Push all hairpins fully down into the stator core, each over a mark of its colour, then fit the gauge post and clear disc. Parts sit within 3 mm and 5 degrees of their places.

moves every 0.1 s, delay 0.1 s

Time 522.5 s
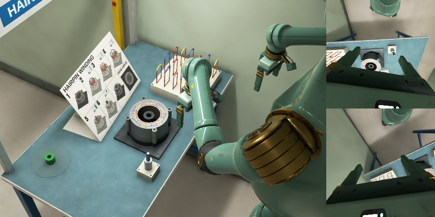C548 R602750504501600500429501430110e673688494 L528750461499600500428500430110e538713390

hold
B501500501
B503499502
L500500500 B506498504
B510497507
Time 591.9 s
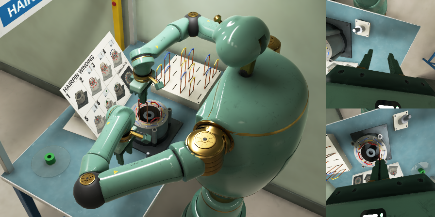C548 R484771496500600500451500413003e532718550 L469781437500600500451500413044e457715366

R498502503
R499502501
R500503500
R501505500
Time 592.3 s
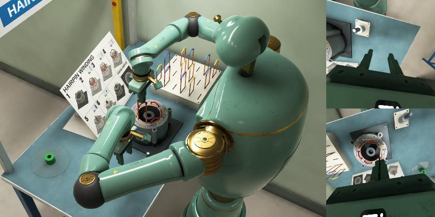C548 R483772497500600500451500413003e532718550 L469781437500600500451500413044e457715366

R501508500
R500512500
R500520500
R501527499
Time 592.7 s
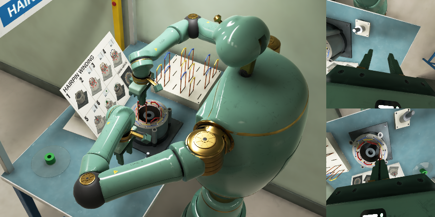C548 R483775497500600500451500413003e532720550 L469781437500600500451500413044e457715366

R500533500
R500537500e503524495
R501535500e504525495
R501531500
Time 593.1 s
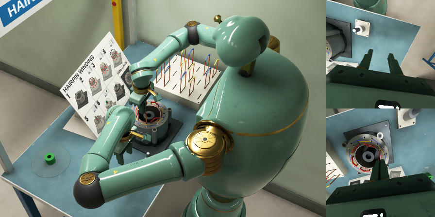C548 R483790497500600500451500413003e533729549 L469781437500600500451500413044e457715366

R500522500
R500513500500500500516
R501506500
R501503500
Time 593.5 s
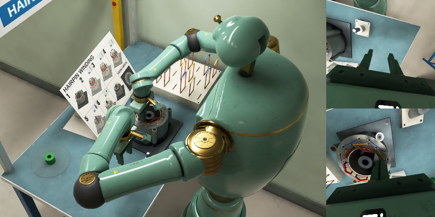C548 R483800497500600500451500413011e534735547 L469781437500600500451500413044e457715366

hold
hold
hold
R501487500
R503475502500502500500
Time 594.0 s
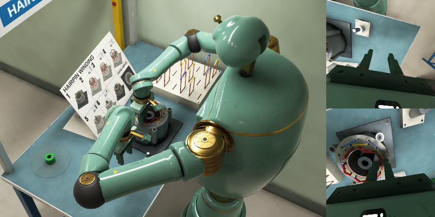C548 R483801497500600500451500413019e534735547 L469781437500600500451500413044e457715366

R511478512500509500500
R520487521500515500500
R523493525500517500500
R523497523500518500500e526505519
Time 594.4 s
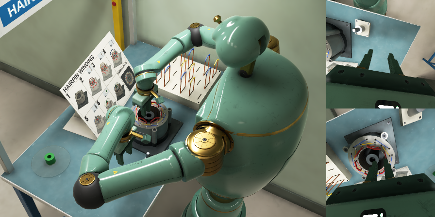C548 R488792502500600500441500419019e538731553 L469781437500600500451500413044e457715366

R522499522500519500500
R521500522500519500500
R521500522500518499500
R522499522500518499500
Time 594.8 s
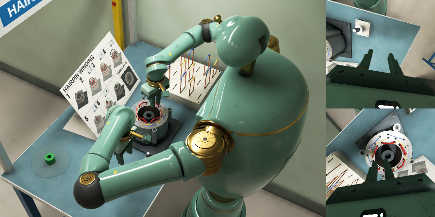C548 R497792512499600500421499439019e550733561 L469781437500600500451500413044e457715366

R521499522500518500500
R521499522500519500500
R521499522500519500500
R521499522500518500500
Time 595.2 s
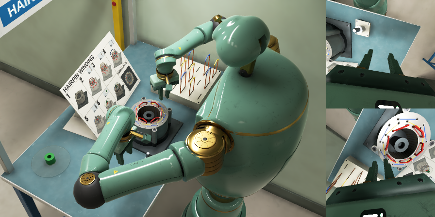C548 R506791522499600500407499463019e562733568 L469781437500600500451500413044e457715366

R521499522500518499500
R521499522500519499500e530501507
R521499522500519500500
R521499522500518500500
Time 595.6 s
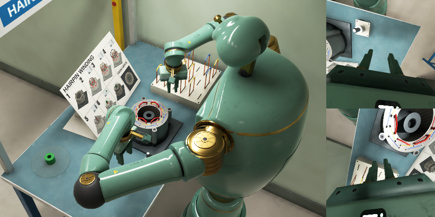C548 R515791532500600500400500491019e575732572 L469781437500600500451500413044e457715366

R521499522500518500500
R521499522500518500500
R521499522500518500500
R522499522500519499500
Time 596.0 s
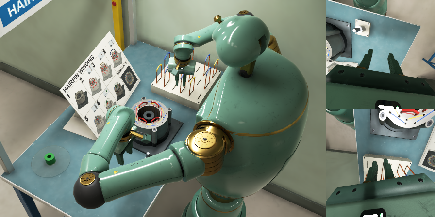C548 R524790542499600500402499519019e589730574 L469781437500600500451500413044e457715366

R523499524500518499500
R524500525500516500500
R521503522500511500500
R516505517500505500500
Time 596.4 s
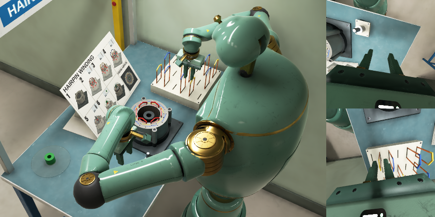C548 R534790553500600500410500544019e602725574 L469781437500600500451500413044e457715366

R509503509
R503501503
hold
hold
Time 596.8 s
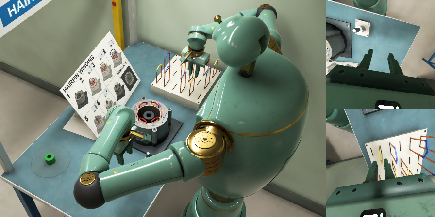C548 R538792557500600500413500548019e607723573 L469781437500600500451500413044e457715366

R500507499
R500514499
R500516500
R500514500
